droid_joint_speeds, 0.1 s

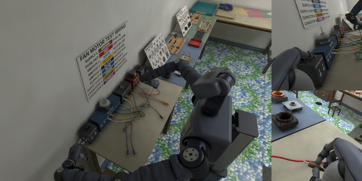R joints 80 56 -117 71 -109 92 7, 460 -571 47, 16 -39 -91, -91 -40 1, 0, tips 18 34 107, 19 56 108, 7 44 68, -10 42 60, -22 40 54. L joints 64 31 -56 28 132 -85 -75, 638 241 152, -16 -58 -80, -44 76 -47, 96, tips 15 12 123, 21 -106 124, 4 -106 125, -13 -107 122, -28 -104 102. Torso joints 736. Camera 188 613 1166, 25 -67 -70, -93 -37 1

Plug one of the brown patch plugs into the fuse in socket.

[0.06, -0.02, -0.11, -0.07, -0.28, -0.12, -0.47, 1.00, 0.000, 0.000, 0.000, 0.000, 0.000, 0.000, 0.000, 0.000, 0.000, 0.000, 0.000, 0.000, 0.000, 0.000, 0.000, 0.01, -0.02, 0.00, -0.05, 0.00, -0.02, -0.02, 0.00, 0.000, 0.000, 0.000, 0.000, 0.000, 0.000, 0.000, 0.000, 0.000, 0.000, 0.000, 0.000, 0.000, 0.000, 0.000, 0.000]
